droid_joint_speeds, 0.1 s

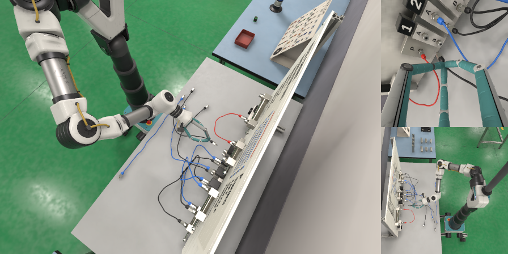R joints 63 35 -122 104 -13 -63 -63, 597 -66 116, 79 11 -60, -60 -8 -80, 0, tips 0 -4 198, 5 3 198, -5 2 198. Torso joints 529. Base. Camera 709 -396 1038, -22 33 -92, 81 59 2

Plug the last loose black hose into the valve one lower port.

[0.00, 0.00, 0.00, 0.00, 0.00, 0.00, 0.00, 0.88, 0.000, 0.000, 0.000, 0.000, 0.000, 0.000, 0.000, 0.000, 0.000, 0.000, 0.000, 0.000, 0.00]
